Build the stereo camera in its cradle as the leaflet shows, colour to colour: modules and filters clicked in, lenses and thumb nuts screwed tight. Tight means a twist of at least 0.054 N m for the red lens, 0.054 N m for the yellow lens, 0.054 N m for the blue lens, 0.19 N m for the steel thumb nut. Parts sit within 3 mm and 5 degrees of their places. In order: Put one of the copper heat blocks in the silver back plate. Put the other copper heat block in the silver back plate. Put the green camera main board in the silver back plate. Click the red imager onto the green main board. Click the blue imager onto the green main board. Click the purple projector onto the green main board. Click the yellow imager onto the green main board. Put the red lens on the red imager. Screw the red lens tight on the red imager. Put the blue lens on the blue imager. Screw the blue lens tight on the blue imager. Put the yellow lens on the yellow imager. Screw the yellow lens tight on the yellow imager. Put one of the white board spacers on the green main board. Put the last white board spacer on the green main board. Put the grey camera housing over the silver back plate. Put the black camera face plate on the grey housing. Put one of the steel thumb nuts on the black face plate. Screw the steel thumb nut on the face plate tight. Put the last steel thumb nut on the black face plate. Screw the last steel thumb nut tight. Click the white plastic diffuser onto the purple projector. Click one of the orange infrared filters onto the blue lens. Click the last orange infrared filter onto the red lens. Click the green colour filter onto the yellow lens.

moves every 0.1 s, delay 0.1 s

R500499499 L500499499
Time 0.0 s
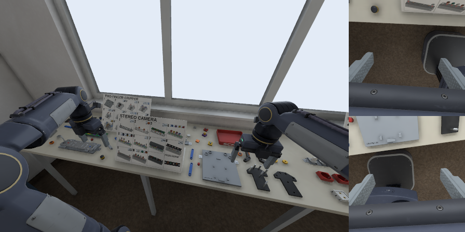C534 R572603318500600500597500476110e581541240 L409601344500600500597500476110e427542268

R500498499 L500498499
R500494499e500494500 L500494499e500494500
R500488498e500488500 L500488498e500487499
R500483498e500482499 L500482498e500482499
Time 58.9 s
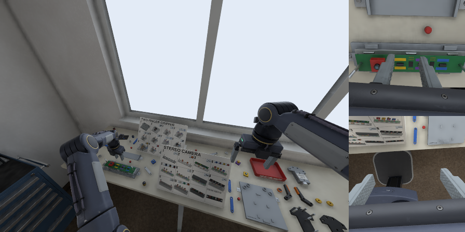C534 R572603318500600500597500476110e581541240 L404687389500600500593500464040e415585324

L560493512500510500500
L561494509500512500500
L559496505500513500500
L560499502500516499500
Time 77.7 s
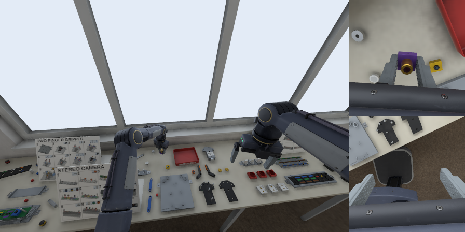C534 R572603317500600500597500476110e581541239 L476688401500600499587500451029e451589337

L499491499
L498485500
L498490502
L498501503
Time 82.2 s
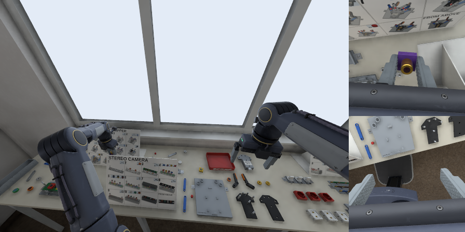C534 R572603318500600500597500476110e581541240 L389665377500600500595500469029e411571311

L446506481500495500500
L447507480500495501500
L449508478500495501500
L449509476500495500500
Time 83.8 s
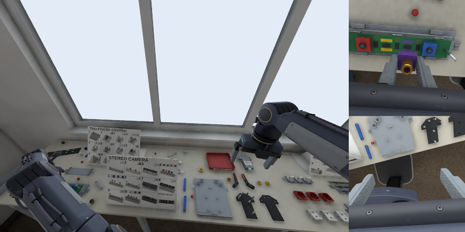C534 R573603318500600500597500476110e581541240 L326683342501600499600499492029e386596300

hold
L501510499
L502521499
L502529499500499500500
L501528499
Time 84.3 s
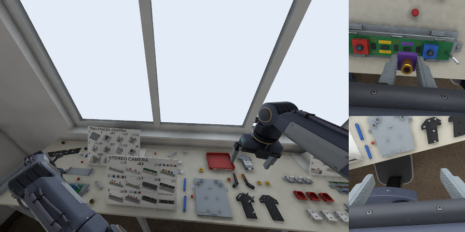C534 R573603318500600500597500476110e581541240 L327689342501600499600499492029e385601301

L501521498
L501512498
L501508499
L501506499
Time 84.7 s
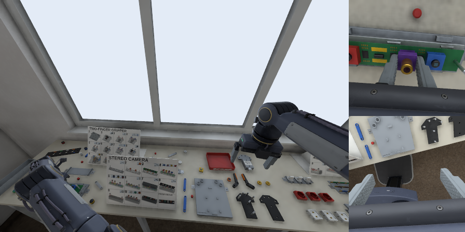C534 R573603318500600500597500476110e581541240 L327698342501600500600499492029e384605301

L501504499
hold
hold
L501501498
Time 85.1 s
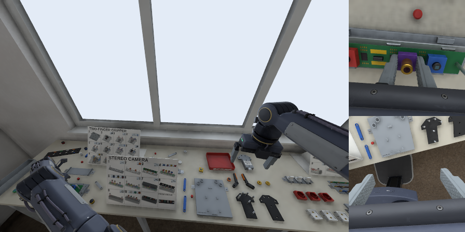C534 R572603318500600500597500476110e581541240 L326699342500600500600500492029e384606301

L501499498
L501497498
L501496498
hold
hold
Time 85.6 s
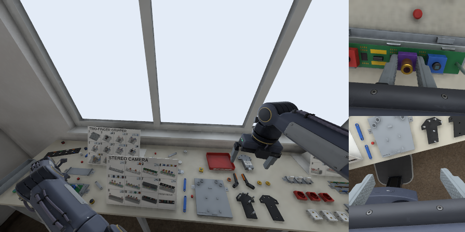C534 R573603318500600500597500476110e582541240 L327698342501600499600499492029e384605301

hold
L501501499
L501503499
L501503499
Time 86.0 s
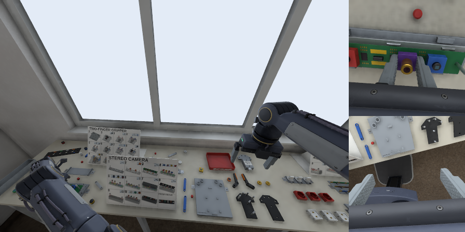C534 R573603318500600500597500476110e581541240 L327699342500600499600500492029e384606301

hold
hold
L501502498500500500515
L501502498500500500511
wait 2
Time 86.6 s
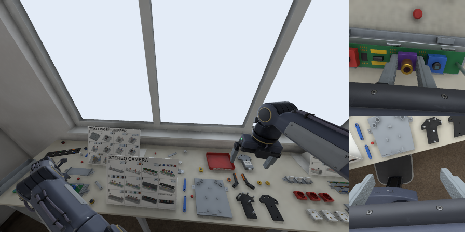C534 R572603318500600500597500476110e581541240 L326699342500600500600499492034e384606301

hold
hold
L501494499
L501482499
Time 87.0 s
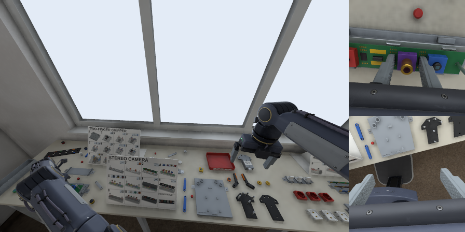C534 R573603318500600500597500476110e581541240 L326699342500600499600500492040e384605301

L503468501
L506460503
L514457508
L526456515500501500500e514463499
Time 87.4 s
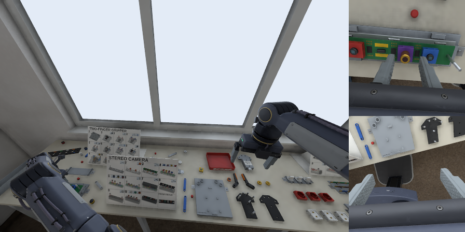C534 R573603318500600500597500476110e581541240 L328686343500600500600500493040e387594301

L536458521
L540464522500501500500
L544468523500502500500
L547471523
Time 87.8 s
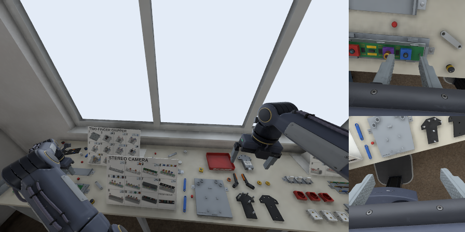C534 R573604318500600500597500476110e581541240 L344669352500600500600500491040e396578301

L549476523500501499500
L552479523500501499500
L552483521500502500500
L554486521
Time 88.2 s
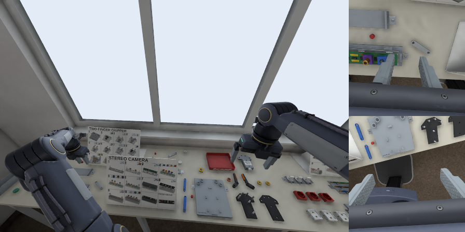C534 R573604318500600500597500476110e581541240 L366659363500600500599500489040e406568303

L554489520500501499500
L556492520500501499500
L556495518500502500500
L556497516
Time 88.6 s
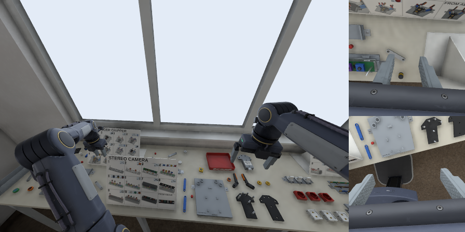C534 R572604318500600500597500476110e581541240 L390655372500600500599500487040e414563305

L557499514500501499500
L558501513500502499500
L558504512
L558505511500501500500
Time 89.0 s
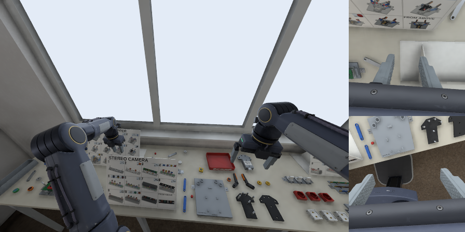C534 R572604318500600500597500476110e581541240 L415656378500600499599500484040e422561309

L558506510500502500500
L558507508e517505514
L558507507501501500500
L558508506501502500500
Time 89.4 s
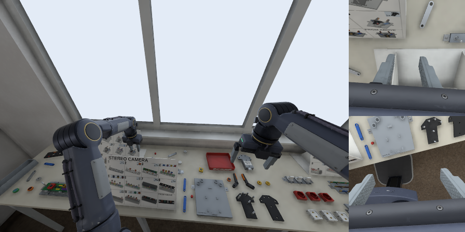C534 R572603318500600500597500476110e581541240 L440659382500600499598500482040e431562315

L557509504
L558509503500502499500
L559509502
L559510501500502500500
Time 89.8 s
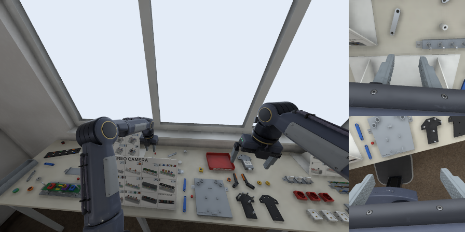C534 R572603317500600500597500476110e581541239 L466663384500600500598500479040e442565322

L559510500500502500500
L559509499
L559508497501502500500
L559508495
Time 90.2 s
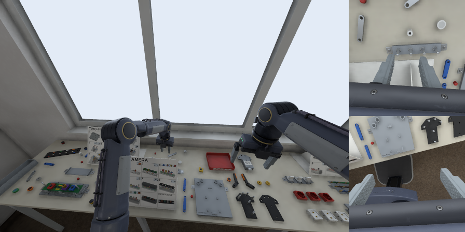C534 R572603317500600500597500476110e581541239 L491667384500600499597500477040e457570327

L558508495500502499500
L559508494500502499500
L559508492500502500500
L558508491500502500500
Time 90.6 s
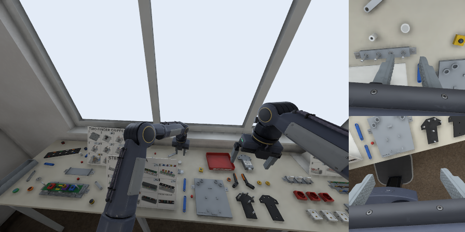C534 R572603317500600500597500476110e581541239 L517671382500600499597500474040e474577329

L557509491500503499500
L555512490501503499500
L550519490
L540527491500502500500
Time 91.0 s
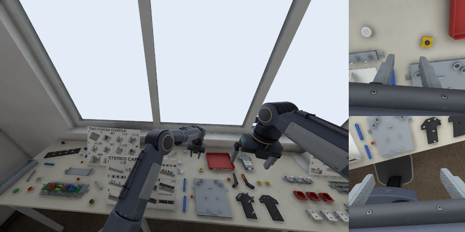C534 R572603317500600500597500476110e581541239 L542676378500600500596500471040e491589328

L525528494
L511524496
L502515498
L499505500
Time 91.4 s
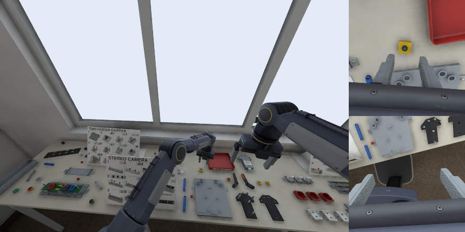C534 R572603317500600500597500476110e580541239 L552688375499600499595500469040e497598328

hold
hold
hold
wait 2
L497500499e496502503
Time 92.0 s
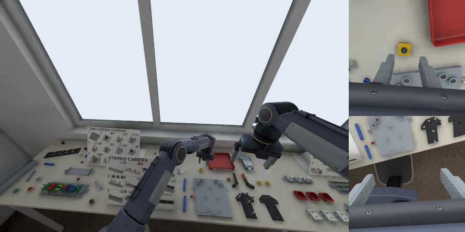C534 R572603317500600500597500476110e581541239 L552688376500600499595500469040e497598328

hold
hold
hold
L498510498
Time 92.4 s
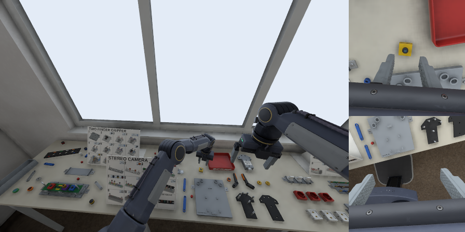C534 R572604317500600500597500476110e581541239 L551689376500600499595500469040e496598329

L497522496
L496531495500501500500
L496533496
L497528498
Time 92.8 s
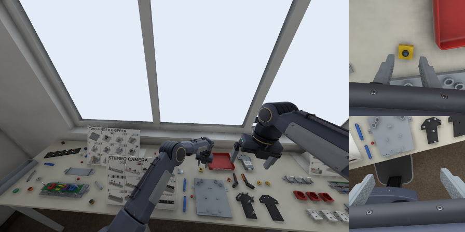C534 R572604317500600500597500476110e581541239 L550699374500600499595500469040e497605330

L498518499
L499510499
hold
hold
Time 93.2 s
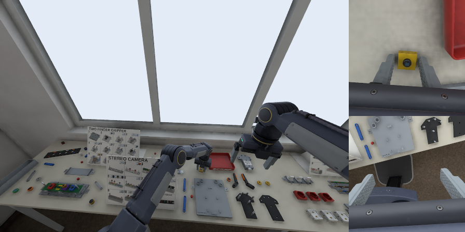C534 R572604317500600500597500476110e581541239 L550706374500600499595500469040e498608331

hold
L499499499501500500460
hold
hold
hold
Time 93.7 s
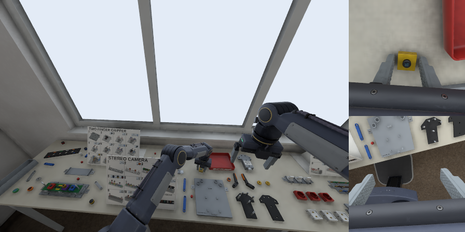C534 R572604317500600500597500476110e581541239 L550706374500600500595500469040e498608331

hold
hold
L499493499
L499483499
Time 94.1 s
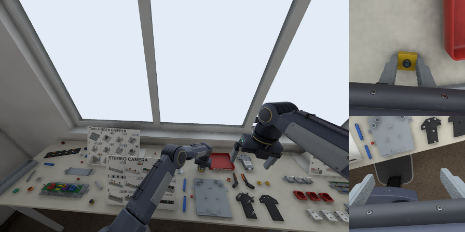C534 R572604317500600500597500476110e581541239 L550706374500600500595500469029e498607330

L499473499
L499465499
L499465499
L499473499499500500500
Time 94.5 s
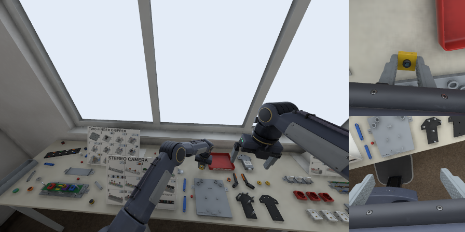C534 R572604317500600500597500476110e581541239 L550694374500600500595500469029e496598329

L499485499
L499494499
hold
hold
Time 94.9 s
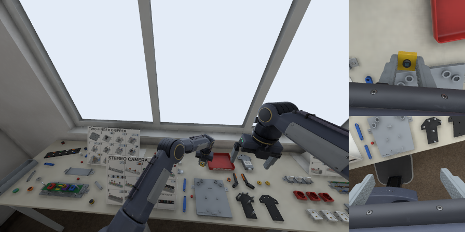C534 R572604317500600500597500476110e581541239 L550689374500600499595500469029e496596329

L498490490
L497480478501500500500
L495472465
L491469453
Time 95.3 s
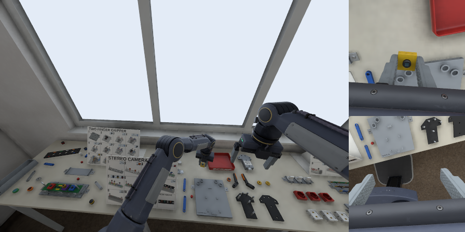C534 R572604317500600500597500476110e580541239 L549683368500600500595500469029e493584325

L487474447
L485480444e483461480
L484485448
L484486452
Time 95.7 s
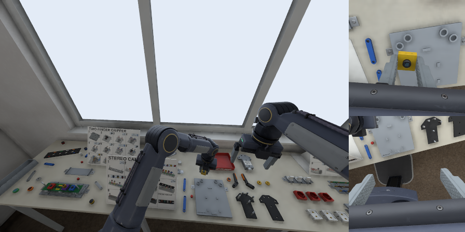C534 R572604317500600500597500476110e581541240 L544673345500600501595500468029e486566316

L488488465
L492491476
L496496489
L499498496
